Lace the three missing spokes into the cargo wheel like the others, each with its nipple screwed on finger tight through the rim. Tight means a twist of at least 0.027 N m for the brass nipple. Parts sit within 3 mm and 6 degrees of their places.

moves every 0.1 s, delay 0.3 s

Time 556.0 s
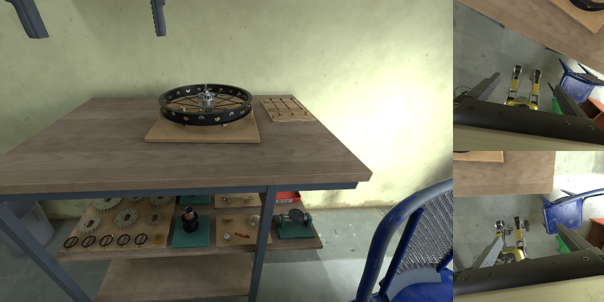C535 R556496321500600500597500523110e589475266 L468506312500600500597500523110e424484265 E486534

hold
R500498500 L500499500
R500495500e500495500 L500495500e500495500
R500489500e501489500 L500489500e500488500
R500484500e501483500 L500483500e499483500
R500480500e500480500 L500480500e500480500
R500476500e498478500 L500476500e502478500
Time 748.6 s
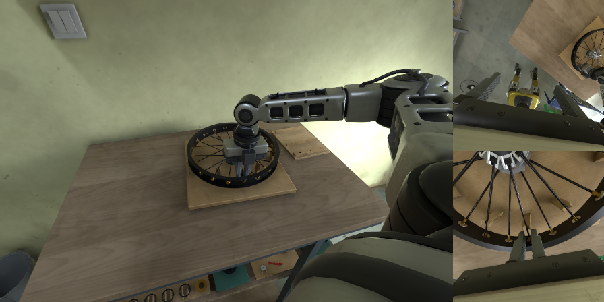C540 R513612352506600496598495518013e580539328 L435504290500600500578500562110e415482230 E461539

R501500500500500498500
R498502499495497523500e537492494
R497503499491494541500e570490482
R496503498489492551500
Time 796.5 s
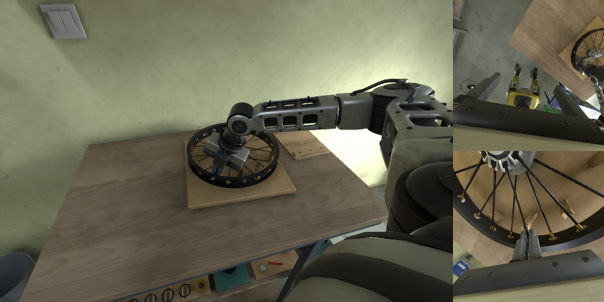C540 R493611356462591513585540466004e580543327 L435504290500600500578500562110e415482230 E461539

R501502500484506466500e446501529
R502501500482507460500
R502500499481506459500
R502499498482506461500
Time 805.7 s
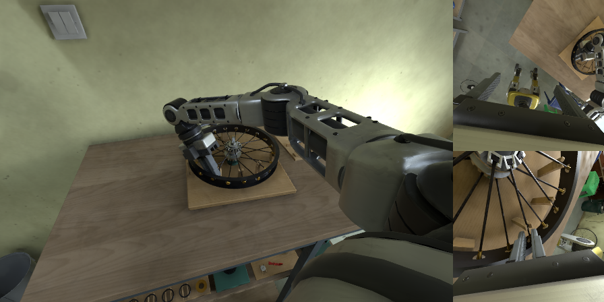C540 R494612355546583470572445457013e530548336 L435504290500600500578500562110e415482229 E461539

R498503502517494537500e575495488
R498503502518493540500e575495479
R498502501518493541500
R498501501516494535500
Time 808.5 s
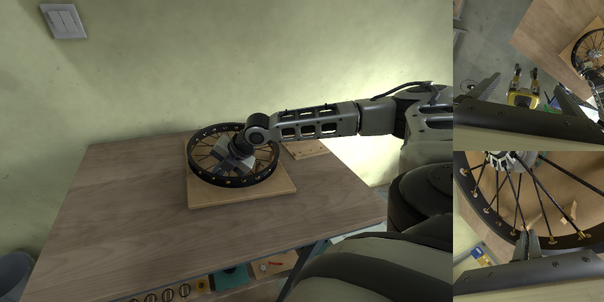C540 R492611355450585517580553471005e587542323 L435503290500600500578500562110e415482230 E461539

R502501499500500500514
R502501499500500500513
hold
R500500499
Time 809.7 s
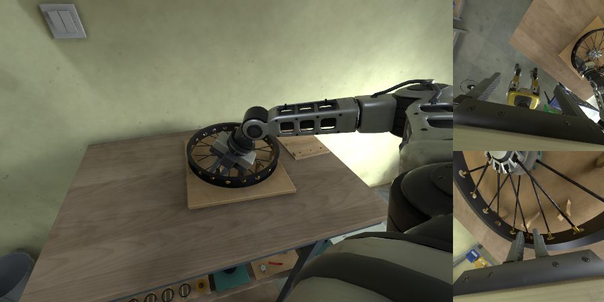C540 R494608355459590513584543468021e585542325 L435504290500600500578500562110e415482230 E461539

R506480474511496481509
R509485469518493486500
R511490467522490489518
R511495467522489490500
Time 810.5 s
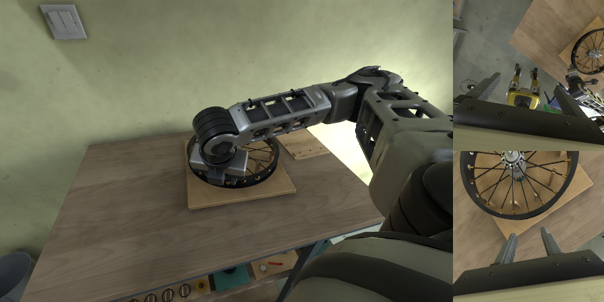C540 R499595335504591542598504482048e566540335 L435504290500600500578500562110e415482230 E461539

R501500498501499499505
hold
R500500500500500500497
hold
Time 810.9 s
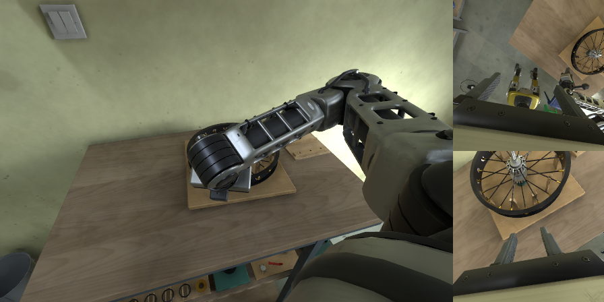C540 R501595330507585553599500487049e560541336 L435504290500600500578500562110e415482230 E461539

hold
hold
hold
hold
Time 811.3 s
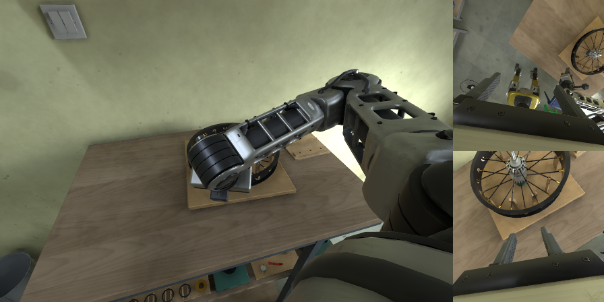C540 R501595330507585553599500487050e560541336 L435504290500600500578500562110e415482230 E461539

hold
hold
hold
hold
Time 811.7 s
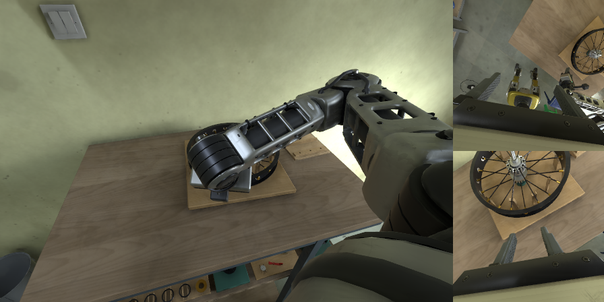C540 R501595330507585553599500487050e560541336 L435504290500600500578500562110e415482230 E461539

hold
hold
hold
hold
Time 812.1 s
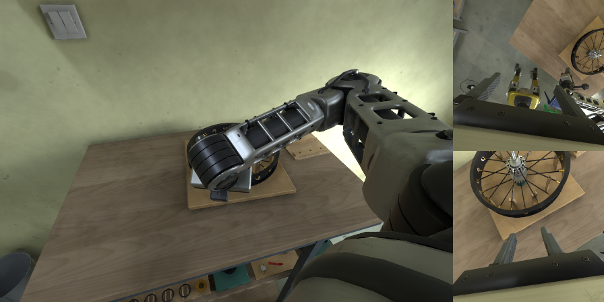C540 R501595330507585553599500487050e560541336 L435504290500600500578500562110e415482230 E461539

done
